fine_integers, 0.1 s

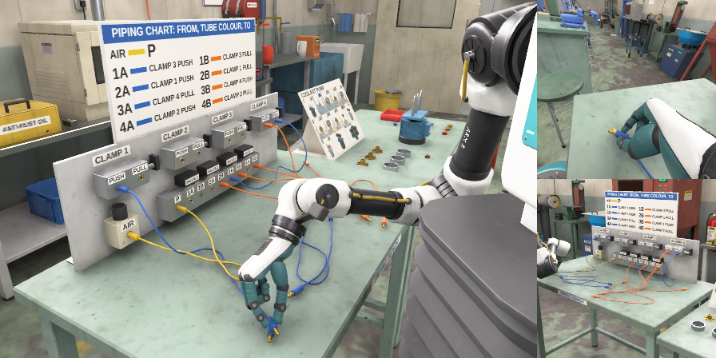R 354 -183 30, -12 46 -88, 97 25 0, 1, tips 17 35 125, 16 58 125, 7 44 67, -10 41 59, -21 40 54. Base. Camera 433 385 528, -12 -92 -38, -99 13 1
35352,-18309,2977,-16673,-21531,-4217,84,1663,3524,12456,1637,5772,12536,663,4444,6694,-1029,4146,5908,-2131,4036,5352,0,0,0

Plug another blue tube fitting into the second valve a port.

35341,-18312,2745,-16672,-21534,-4218,0,1743,4016,12333,1697,5313,12394,661,4445,6707,-1043,4147,5901,-2080,4059,5277,-4,-8,2
